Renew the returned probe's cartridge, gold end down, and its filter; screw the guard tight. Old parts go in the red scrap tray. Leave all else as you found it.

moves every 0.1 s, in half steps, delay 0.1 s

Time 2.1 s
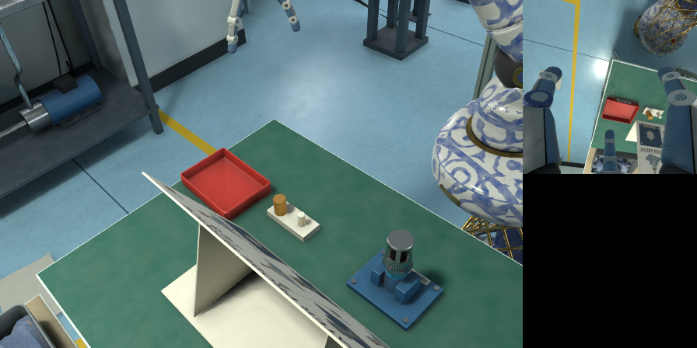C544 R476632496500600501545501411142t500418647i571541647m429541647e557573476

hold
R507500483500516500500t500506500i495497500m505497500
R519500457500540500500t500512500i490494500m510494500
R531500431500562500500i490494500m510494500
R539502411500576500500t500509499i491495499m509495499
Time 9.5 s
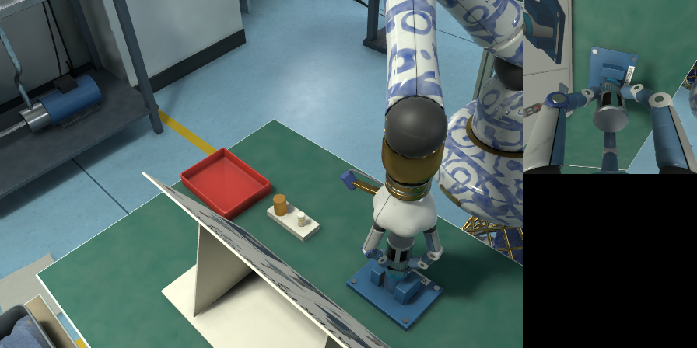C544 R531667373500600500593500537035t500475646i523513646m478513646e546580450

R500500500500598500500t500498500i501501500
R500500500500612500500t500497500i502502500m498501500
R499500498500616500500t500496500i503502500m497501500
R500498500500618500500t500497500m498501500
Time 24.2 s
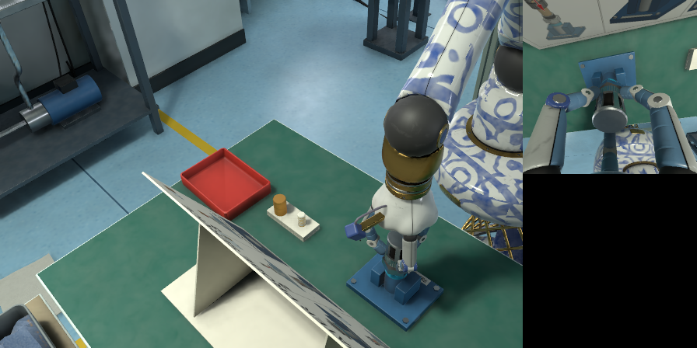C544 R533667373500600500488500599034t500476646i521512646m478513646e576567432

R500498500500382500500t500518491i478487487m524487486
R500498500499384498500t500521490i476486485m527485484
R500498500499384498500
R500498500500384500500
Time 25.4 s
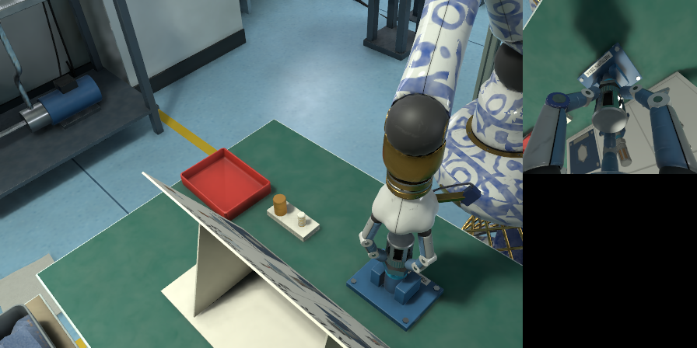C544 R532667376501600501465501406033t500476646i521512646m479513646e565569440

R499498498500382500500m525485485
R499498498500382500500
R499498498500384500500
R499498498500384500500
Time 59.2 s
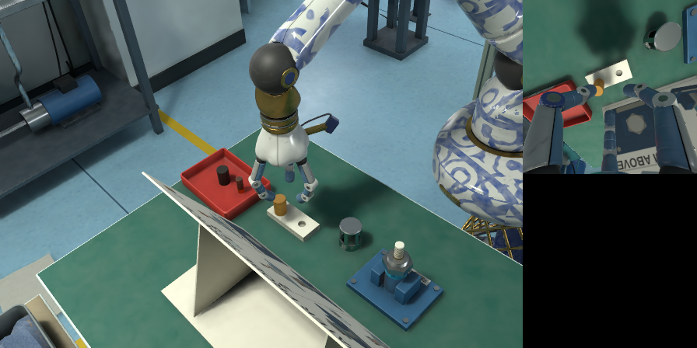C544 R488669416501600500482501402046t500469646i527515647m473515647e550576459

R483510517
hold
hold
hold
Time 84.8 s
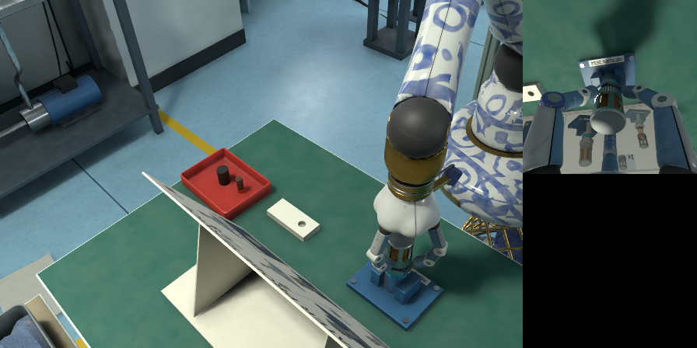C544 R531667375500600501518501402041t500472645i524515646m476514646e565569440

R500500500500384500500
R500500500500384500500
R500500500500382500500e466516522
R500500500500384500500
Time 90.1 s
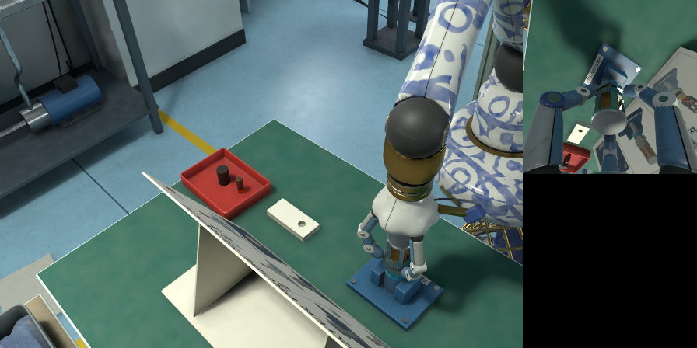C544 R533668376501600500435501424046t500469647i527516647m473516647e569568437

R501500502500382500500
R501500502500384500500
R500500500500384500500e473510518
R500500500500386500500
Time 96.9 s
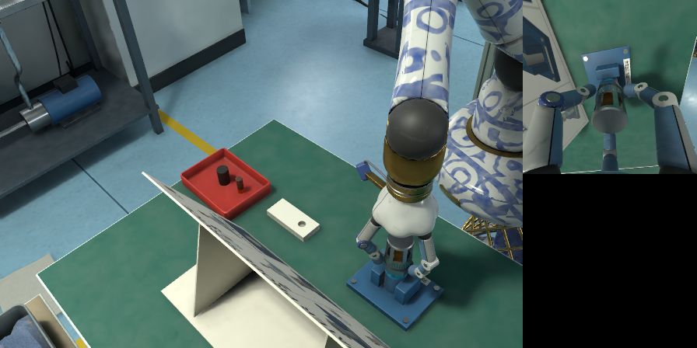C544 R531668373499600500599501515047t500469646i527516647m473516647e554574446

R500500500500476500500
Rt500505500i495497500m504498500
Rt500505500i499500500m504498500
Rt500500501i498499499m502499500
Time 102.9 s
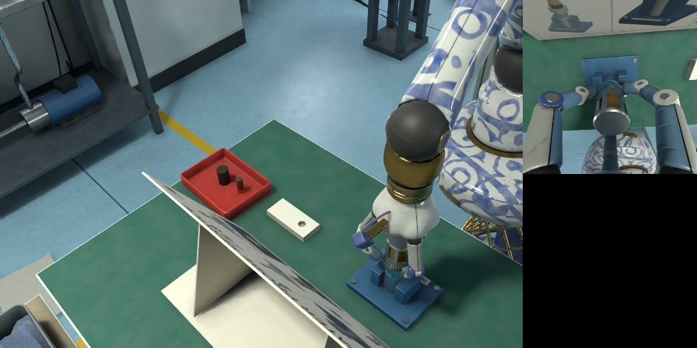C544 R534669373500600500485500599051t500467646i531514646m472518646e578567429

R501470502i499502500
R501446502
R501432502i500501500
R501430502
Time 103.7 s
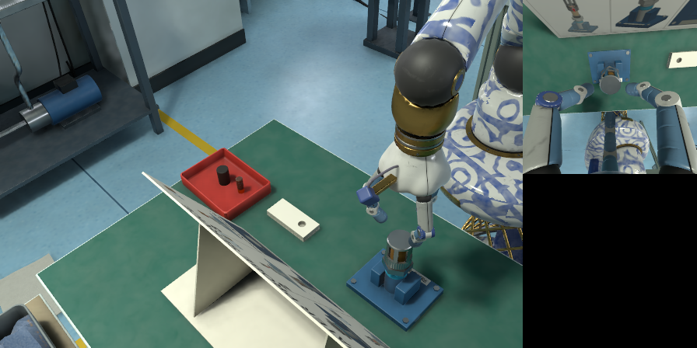C544 R535647374500600499485501599054t500465647i530517647m470518647e584563437

R544472544
R537490537
R520498520
R505500506
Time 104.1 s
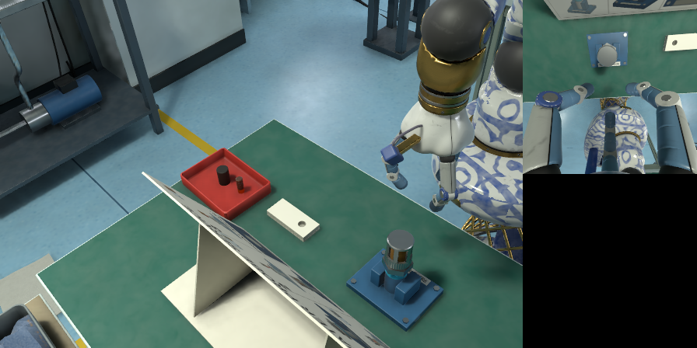C544 R544640383499600499485501599054t500465647i530517647m470518647e592559447

hold
hold
hold
hold
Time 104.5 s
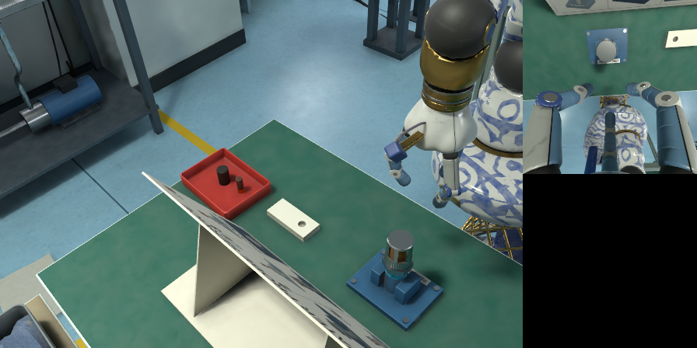C544 R544640384500600499485500599054t500465647i530517647m470518647e593559447

hold
hold
hold
hold
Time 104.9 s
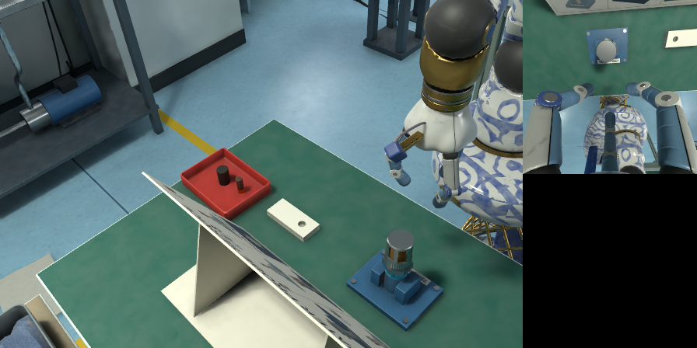C544 R544640384500600500485500599054t500465647i530517647m470518647e593559447

hold
hold
hold
hold
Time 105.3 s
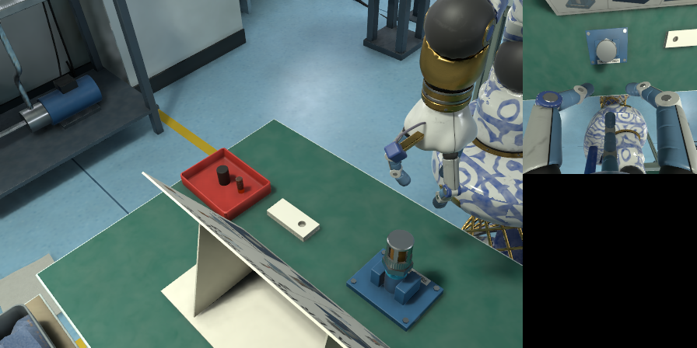C544 R544640384500600500485500599054t500465647i530517647m470518647e593559447

done
